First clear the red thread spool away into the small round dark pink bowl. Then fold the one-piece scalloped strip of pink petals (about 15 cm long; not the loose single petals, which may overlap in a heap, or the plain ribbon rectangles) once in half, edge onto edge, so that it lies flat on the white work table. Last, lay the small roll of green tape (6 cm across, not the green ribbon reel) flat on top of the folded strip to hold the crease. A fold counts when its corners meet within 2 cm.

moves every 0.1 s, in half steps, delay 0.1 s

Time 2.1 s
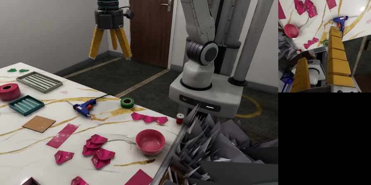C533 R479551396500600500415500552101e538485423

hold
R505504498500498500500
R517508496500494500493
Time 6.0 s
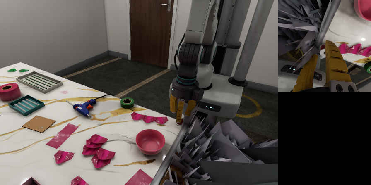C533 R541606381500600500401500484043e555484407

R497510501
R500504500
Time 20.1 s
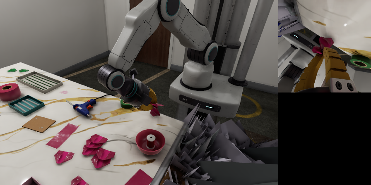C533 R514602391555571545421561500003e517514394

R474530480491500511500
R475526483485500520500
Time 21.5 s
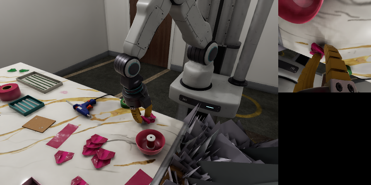C533 R505610384520597516404522486025e526500401

hold
hold
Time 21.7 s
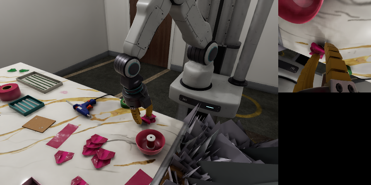C533 R505610384520597516404522486031e526501401

R498490499495500507504
R496478498487500514520
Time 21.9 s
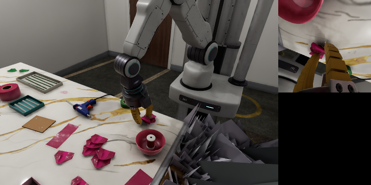C533 R505610384518597515403520486031e526499402

R490460502481500524500
R481450514477500529532
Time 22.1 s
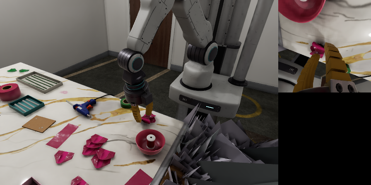C533 R504606384510599508402511485036e531494406

R470462544482500521500
R462482573493500510529
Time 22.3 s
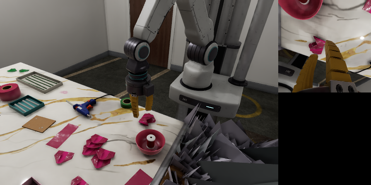C533 R502602387502600502401502484049e534491410

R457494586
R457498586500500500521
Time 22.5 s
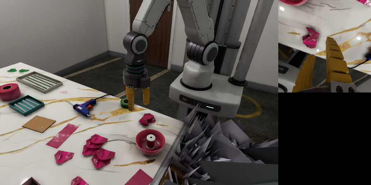C533 R497600395500600500401499484066e534489416

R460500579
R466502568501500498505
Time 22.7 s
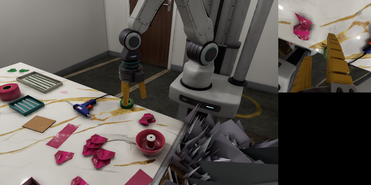C533 R491600407499600500401499484083e531488423

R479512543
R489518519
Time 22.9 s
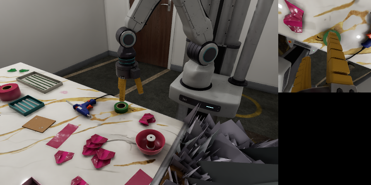C533 R489601411500600500401500484084e530489424

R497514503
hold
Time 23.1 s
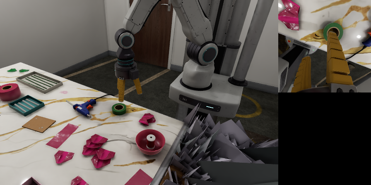C533 R488603413500600500401500484084e528490425

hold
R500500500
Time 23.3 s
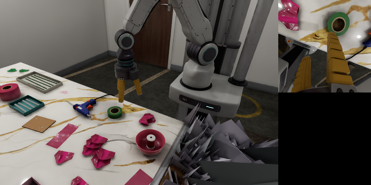C533 R488603413500600500401500484084e528490425

R498500499
R493500491
R485500478
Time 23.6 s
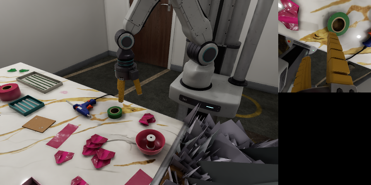C533 R488603412500600500401500484084e527490425

R473502462
R461502449
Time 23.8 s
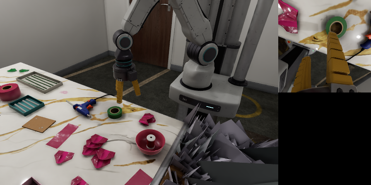C533 R486603409500600500401500484084e527491424

R456502440
R459502443
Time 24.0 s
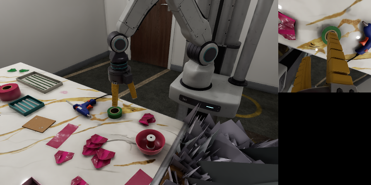C533 R480603401500600500401500484084e523494419

R469502456
R479502473
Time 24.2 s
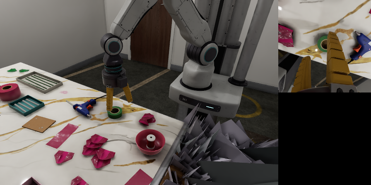C533 R477603397501600500401501484084e522496417

R490500487
hold
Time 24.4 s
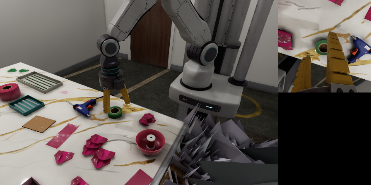C533 R476603395501600500401501484084e520498415

hold
hold
hold
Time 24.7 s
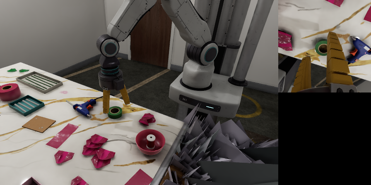C533 R476603395500600500401500484084e520498415

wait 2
R501500503
hold
